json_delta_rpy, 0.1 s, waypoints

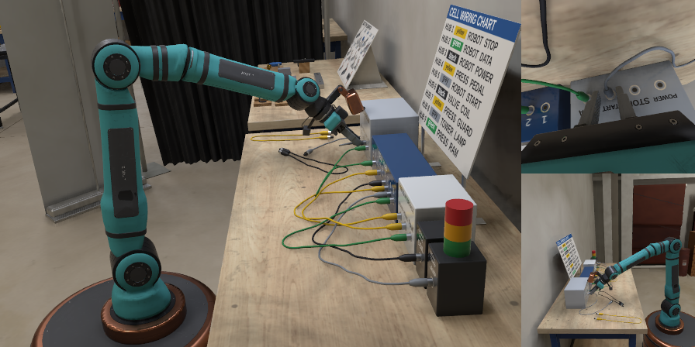R 734 265 61, 70 7 -71, -10 99 0, 28. Base. Camera 674 -1350 608, -14 92 -37, 99 12 -8

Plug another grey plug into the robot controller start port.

{"arm": {"position": {"x": -1.8, "y": -0.7, "z": 1.3}, "rotation": {"roll": -0.1, "pitch": -0.1, "yaw": -0.7}, "grip": 0.29}, "base": {"forward": -0.1, "left": 0.7, "turn_left": 0.0}}
